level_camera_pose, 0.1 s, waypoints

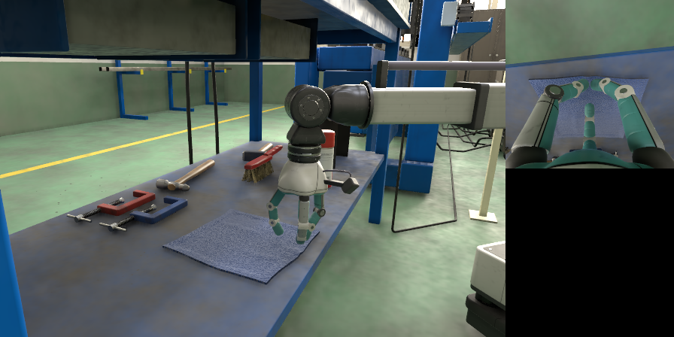R 93 311 651, 0 100 1, -89 0 -46, 28, tips 0 -10 147, 9 5 147, -39 22 146. Camera 685, 0 27 96, 100 -1 0
R523578413500600501411500454028t500500500i500500500m500500500

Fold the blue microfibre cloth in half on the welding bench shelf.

R523586413500600501411500454029t500501500m499501501
